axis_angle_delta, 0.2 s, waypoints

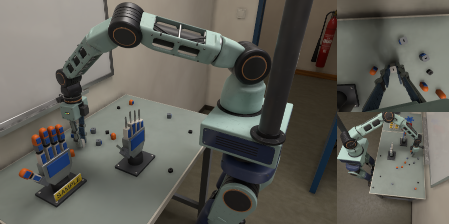R 609 175 31, 0 0 -100, 24 -97 0, 21. Base. Camera -124 759 644, 42 -77 -48, -87 -49 1

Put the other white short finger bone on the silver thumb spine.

position: 0.0 0.0 1.0; gripper: 0.0
base: 0.0 0.0 0.0
